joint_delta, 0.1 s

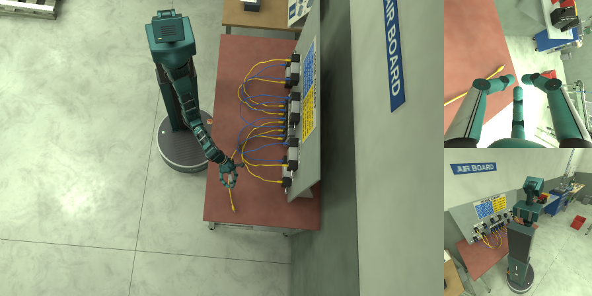R joints -12 16 95 29 -76 55, 617 149 197, 81 3 -59, 33 -85 40, 16, tips 0 -16 153, 14 8 152, -14 8 153. Torso joints 807. Base. Camera 973 -48 2122, -29 10 -95, 25 97 3

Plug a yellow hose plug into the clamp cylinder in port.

R500500504500497502501i500500500m500500500 T475 B500500500
